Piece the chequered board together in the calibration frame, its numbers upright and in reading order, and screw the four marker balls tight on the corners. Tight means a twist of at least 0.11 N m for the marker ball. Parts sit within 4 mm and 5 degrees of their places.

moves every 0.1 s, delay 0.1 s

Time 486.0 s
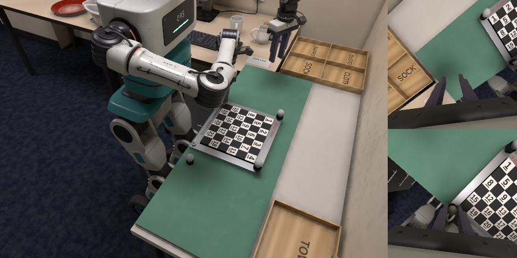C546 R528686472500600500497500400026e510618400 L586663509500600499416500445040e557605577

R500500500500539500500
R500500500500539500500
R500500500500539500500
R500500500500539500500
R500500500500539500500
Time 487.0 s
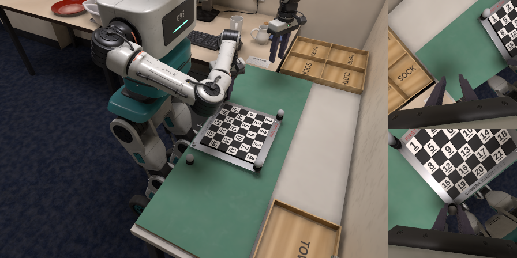C546 R529686473500600500402500479026e508626400 L587663509500600499416500445040e557605577

hold
hold
R500500500500500500514
hold
hold
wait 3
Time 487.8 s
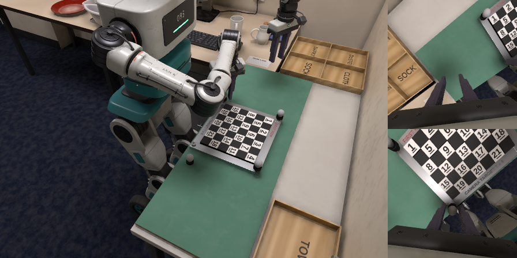C546 R529686473500600500402500480040e508626400 L587663509500600499416500445040e557605577

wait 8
R500500500500494500500
R500500500500482500500
R500500500500473500500
R500500500500470500500
R500500500500470500500
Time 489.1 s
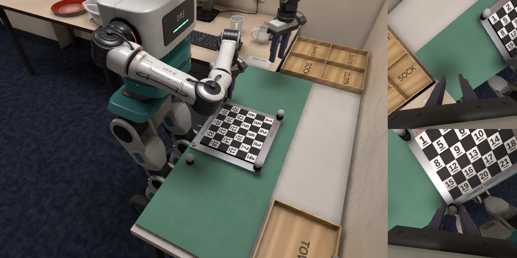C546 R529686473500600500412500452040e508623400 L587663509500600499416500445040e557605577

R500500500500470500500
R500500500500470500500
R500500500500470500500
R500500500500470500500
R500500500500470500500
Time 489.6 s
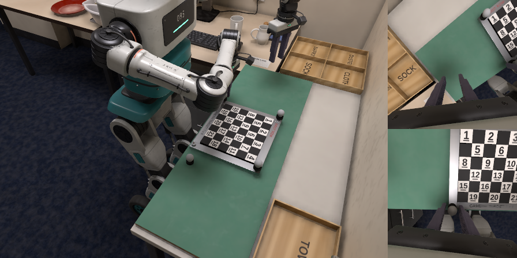C546 R529686473500600500448500415040e509620400 L587663509500600499416500445040e557605577

R500500500500470500500
R500500500500470500500
R500499500500470500500
R500499499500470500500
R500500500500470500500
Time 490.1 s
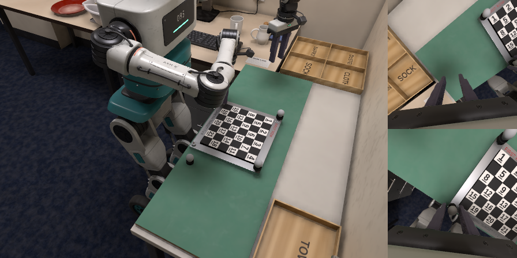C546 R528686472500600499509499400040e510616400 L587663509500600499416500445040e557605577

R500501500500470500500
R501500500500470500500
R501500500500470500500
R500500500500470500500
R500500500500470500500
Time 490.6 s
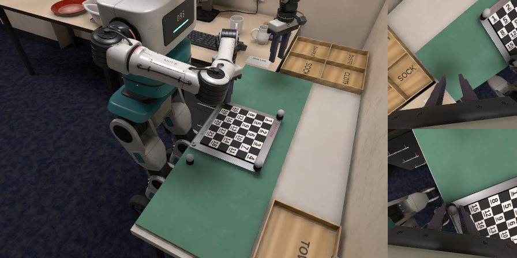C546 R528686471501600499562499422040e511614400 L587663509500600499416500445040e557605577

R500500499500470500500
R500500500500470501500
R500500501500470501500
R500500501500470500500
R500500500500470500500
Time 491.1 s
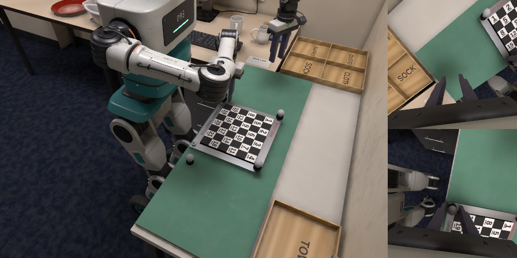C546 R529686471500600500595500469040e511611400 L587663509500600499416500445040e557605577

R501500500500470500500
R501500500500470500500
R500500500500475500500
hold
R499500500500497500500
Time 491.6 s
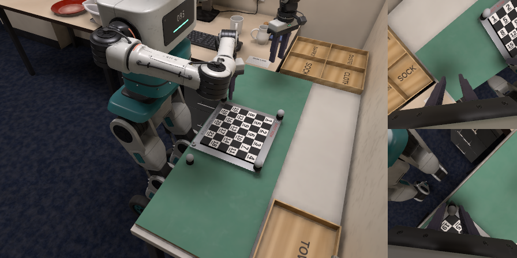C546 R529686471501600500598499518040e511609399 L587663509500600499416500445040e557605577

hold
hold
R501499500
hold
R500500500
